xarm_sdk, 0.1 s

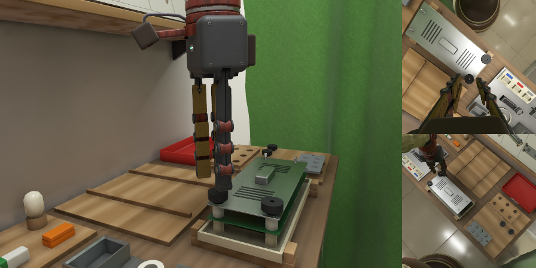R 626 -96 930, -1 0 -100, -6 100 0, 38. Camera 705 248 1056, -16 -96 -22, -98 18 -3
arm.set_servo_cartesian([625.6, -95.8, 929.5, -179.9, -0.6, -176.8])
arm.set_gripper_position(243)

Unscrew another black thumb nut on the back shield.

arm.set_servo_cartesian([625.5, -95.3, 923.0, -179.9, -0.6, -176.8])
